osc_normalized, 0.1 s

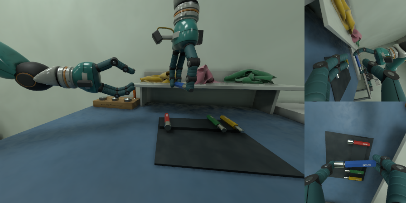R 489 82 992, 0 0 -100, 87 49 0, 89, tips 0 -55 145, 12 50 147, -12 52 147. L 462 240 1003, 64 -77 -4, -27 -27 92, 34, tips 0 26 145, 12 -25 147, -12 -25 147. Base. Head 24 14. Camera 188 38 1014, 88 40 -25, 41 -91 0

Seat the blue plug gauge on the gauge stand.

[-0.010, 0.026, 0.014, -0.002, 0.003, 0.019, -0.17, 0.000, 0.000, 0.000, 0.000, 0.000, 0.000, 0.000, 0.000, 0.000, -0.015, -0.061, -0.003, -0.072, 0.067, -0.029, 0.47, 0.000, 0.000, 0.000, 0.000, 0.000, 0.000, 0.000, 0.000, 0.000, 0.000, 0.000, 0.000, 0.000, 0.000]
